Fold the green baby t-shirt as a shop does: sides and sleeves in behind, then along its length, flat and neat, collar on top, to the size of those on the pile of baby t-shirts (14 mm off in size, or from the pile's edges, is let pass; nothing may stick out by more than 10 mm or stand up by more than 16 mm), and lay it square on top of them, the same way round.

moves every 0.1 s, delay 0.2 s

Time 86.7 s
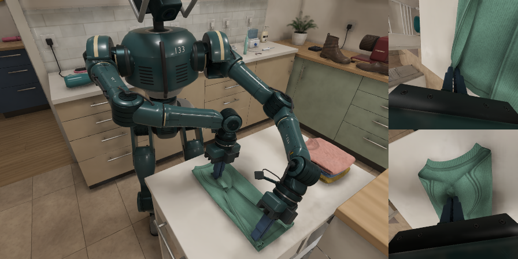C535 R520643380487598487585518549003e453576382 L543647327450579464570561537004e576596421

R502499501503500495500 L501498501
R502499501503500494500 L502498501499501500500
R503499501504500494508 L501497501499501501506
R504500502504500494500 L501498501
R504500502504500493500 L502498501500500500508
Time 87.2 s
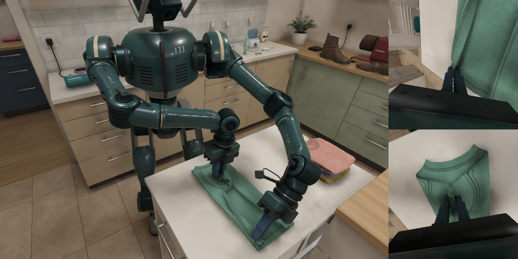C535 R521643381493599490586511550017e451577381 L544646327450579464570561536004e576596421

R504500502504500494500 L503498500499500499500
R504500502503500494500 L503498500498500499500
R505501503503500495500 L502499499498500499500
R505501503503500495500 L502500498498500499500
R505500502503500495500 L502500497498500499500
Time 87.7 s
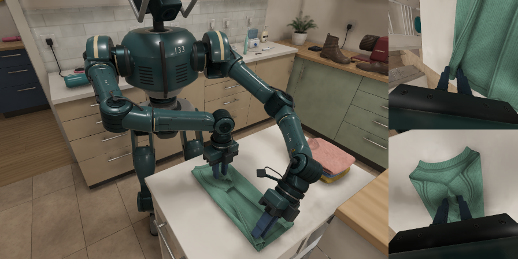C535 R523643382504600497586498550023e446579379 L545645328450578463571562535018e577596422

R505500502503499495500 L502500497498500499500
R505500502503499496500 L502499496498500499500
R506500503502500497500 L503500495498500499500
R505500503501500498500 L503500495498499499500
R505500503 L503500495498499499500
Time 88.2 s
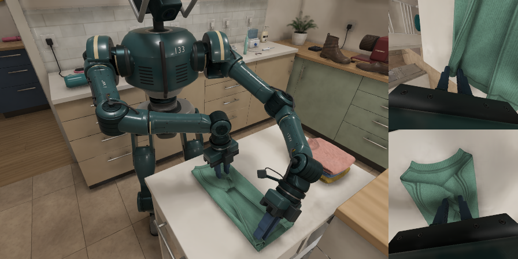C535 R526643383513599502585487551023e444581378 L546645326451578460572562533018e577596422

R505500502501500499500 L503499494498500499500
R505500502 L504499493
R505500502 L504500493499500499500
R505500503500500499500 L504500493498500498500
R505500503 L504500493
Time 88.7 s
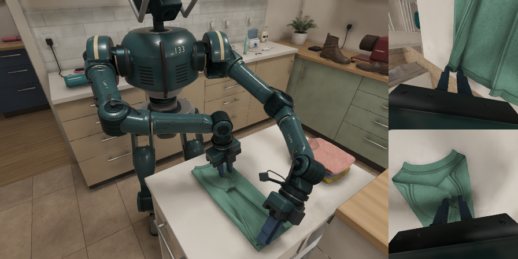C535 R529643384516599504585484550023e446582379 L548645323453577457573561531018e576595420

R504500502500500499500 L504500493499500499500
R504500502 L505500493498500499500
R503500502501500499500 L504500493
R502500501 L502500495
hold
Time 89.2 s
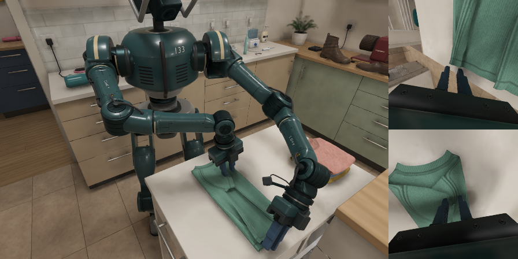C535 R531643385517598504585483550023e447582380 L550645319455577455574560529018e574595418

hold
hold
hold
R500495500499500501500 L502497501501499498500
R500489500 L503493502502499497500
R500485500499500502500 L504489503502499496500
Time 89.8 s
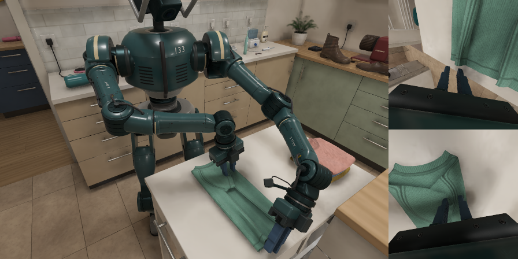C535 R531642386518598505585482550023e447582380 L550645318455577455574560529018e573594417

R500484500499500502500 L504489504503498495500
R500484499498500502500 L504490504503498494500
R498484499498500502512 L505492504503498494540
R495485498498500503500 L505495504505499494540
R492486496499500503500 L504497505506499493540
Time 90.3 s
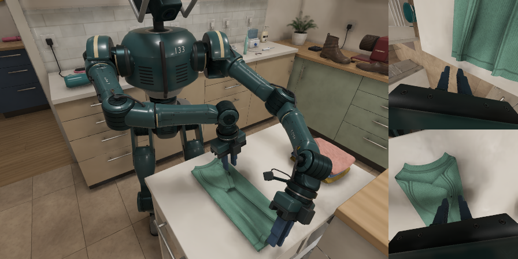C535 R531634385514599502585487551023e448578380 L553639320464583457579552534018e576591418

R487487493499500503500 L504498506507498492540
R483487491498500503500 L505499508508498492540
R480487491498500503500 L504499509508499493540
R479487490498500503500 L504499509508498493540
R477487489499500503500 L504499509507498492533
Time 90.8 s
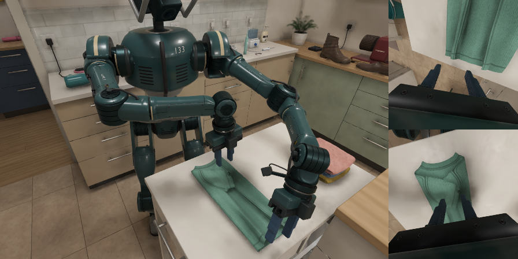C535 R523626382508600499586494551035e444571377 L555638324477592468584535542067e576585415

R476487489499500503500 L503500510507498492500
R477487489498500503500e481495493 L502500510507499493500
R478487490 L501500509508499493500
R479486492499500502500 L500500508507498493500
R480485492 L500501507507498494500
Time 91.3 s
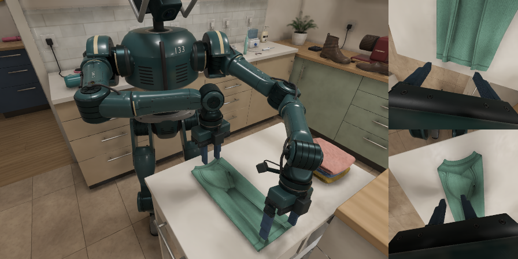C535 R512620377504600496586499551035e436568373 L557638328490597479586519547100e575582414

R482486494 L500502507506499495500
R482487494 L499502506506500495500
R483488495 L498502505505500495500
R486489496 L499501503504499496500
R493494498 L500501502
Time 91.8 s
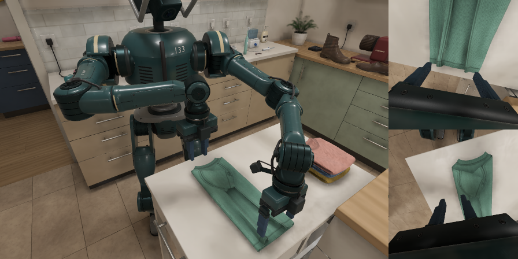C535 R502612374503600495586500551035e427564371 L557638332501600491586504550100e572580410

R498498499 L500501501
L501501501501500500500
L500500500
hold
R500500500500503500500 L500501500500500500504
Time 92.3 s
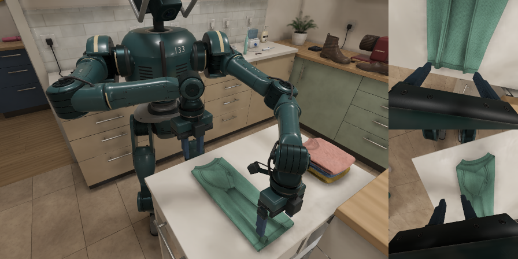C535 R499610373503600495586500551035e423563370 L557639333504600494586500551100e570580409

R500500500500517499500 L499505499500501501500
R500500500501533499500 L498510498501501501500
R500500500501545498500 L498512499
R500500500501552497500 L499511500
R500500500501554497500 L500508500
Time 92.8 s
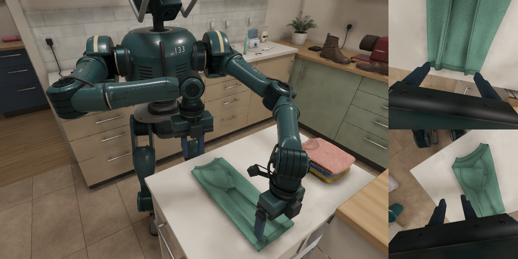C535 R499610373502600495598499520035e423563370 L556641332503600495586500550104e569580408

R500501500502555497500 L500505499500500500493
R500501500502555497500 L501503500
R500500500501556497500 L501502500500500500492
R500499500501556498500 L500502500
R500500500501555498500 L500502500500500500493
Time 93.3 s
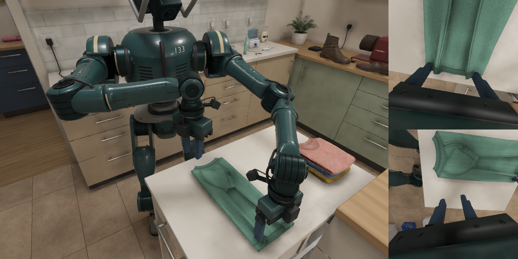C535 R499610373503600496569495428035e423564370 L556644332503600495586500550093e568582408

R500500500501555497500
R500500500501555497500 L501501501500500500493
R500500500501555497500 L500502501
R500500500501556497500 L500502500500500500493
R500500500501556497500 L500502500
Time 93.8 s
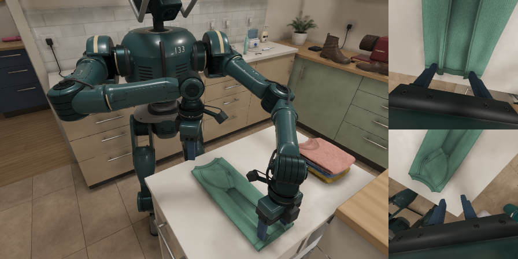C535 R499610373503600495474496403035e423564370 L556645332503600495586500550077e568582408

R500500500502555498500 L501501500500500500494
R500500500502555498500 L501501500
R500500500501555497500 L501501500500500500493
R500500500501555497500 L500502501
R500500500501556497500 L500502501500500500493
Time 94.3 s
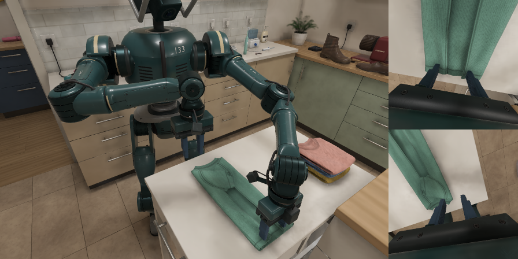C535 R499610373503600495402502482035e423565370 L556646332503600495586500550057e568583408

R500500500501556498500
R500500501501554498500 L500501500500500500494
R500500500501549498500 L500502500
R500500500501542498500
R500500500501525498500 L501501500
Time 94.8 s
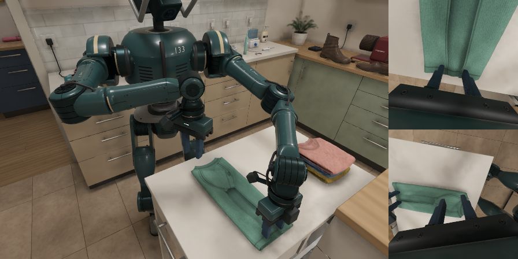C535 R499610373502600495425505566035e424566370 L556647333503600495586500550044e568583408

R500500500500509499500
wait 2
L500500500
L500501500
L500503500
L500504500
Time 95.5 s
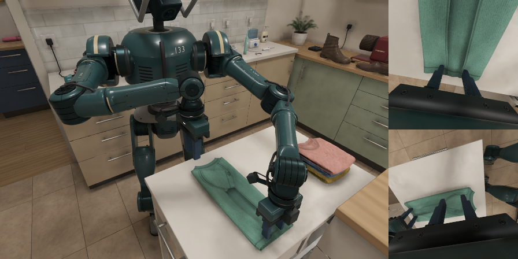C535 R499610373503600495449506586035e423567370 L557647333503600495586500550044e568583408

L500504500
L500505500
hold
L500504500
hold
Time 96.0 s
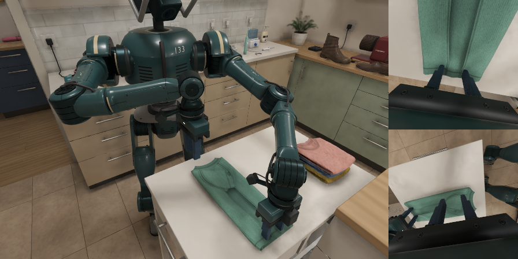C535 R499610373503600495449506586035e423567370 L557648333503600495586500550044e568584408

hold
hold
L500505500
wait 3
L500502500500500501506
L500502500501500501500
L501500500
L501496500500500500500
L501491500
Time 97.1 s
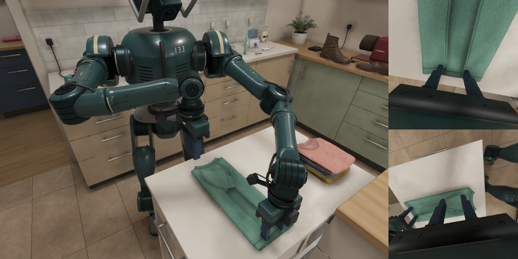C535 R499610373503600495449506586035e423567370 L557648333502600496586500550050e567584408

L500486501
L500483503
L500480507
L501476515501500501500
L502473523
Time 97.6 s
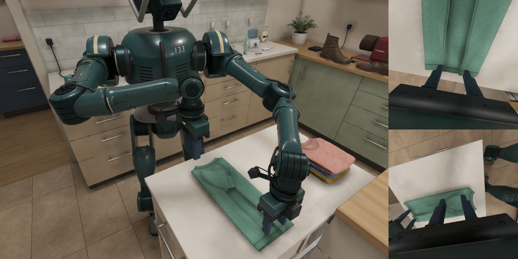C535 R499610373503600495449506586035e423567370 L557642334502600496586500550050e569581409

L503474529
L503476531501500500500
L503480530502500500500
L503483528502500501500
L504486527502500501500
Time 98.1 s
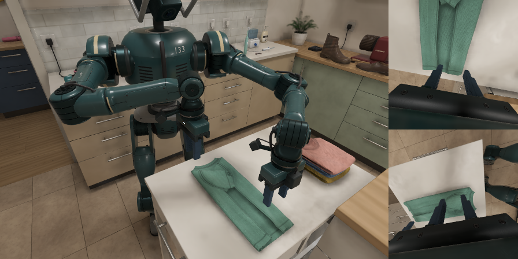C535 R499610373503600495449506586035e423567370 L558629347502600497586500550050e581577418

L504488527502500501500
L503491525502500501500
L503494521502500501500
L502497512
L501499504
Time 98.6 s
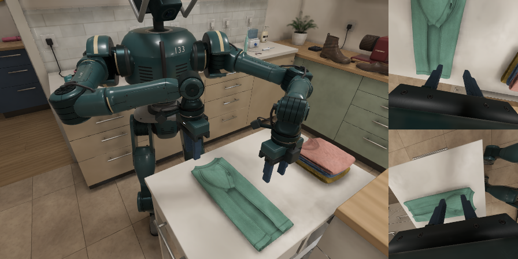C535 R499610373503600495449506586035e423567370 L560622360500600499586500550050e589575428

hold
hold
L499500499
R499500500 L498500498 B500500502
R497500499500501500500 L496500497500501500500 B500500505
R495500498500502500500 L495500495 B500500507
